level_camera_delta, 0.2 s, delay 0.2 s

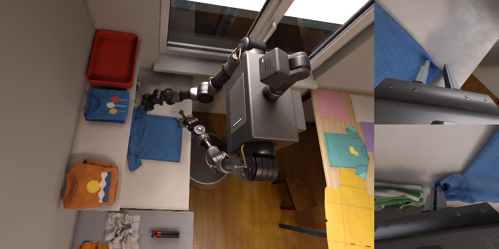R -128 1407 615, -57 82 -2, 27 17 -95, 4. L 158 1416 546, -28 83 48, 87 0 50, 34. Base. Camera 1434, 13 93 33, 99 -14 0

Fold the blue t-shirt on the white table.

R500500500500500500496 L498501498500500500490 B500500500
